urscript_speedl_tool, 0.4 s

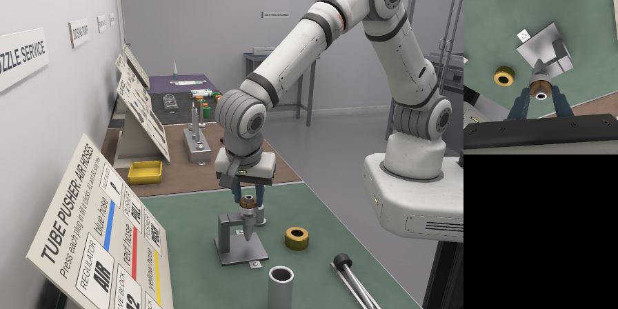R 38 376 693, 10 92 37, -96 0 27, 37. Base. Camera 508, 0 37 93, 100 0 0

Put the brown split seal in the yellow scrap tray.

speedl(in_tool([-0.006, 0.000, -0.015, 0.00, 0.00, 0.00]), a=5)
rq_move(255)
set_base([0.000, 0.000, 0.000])
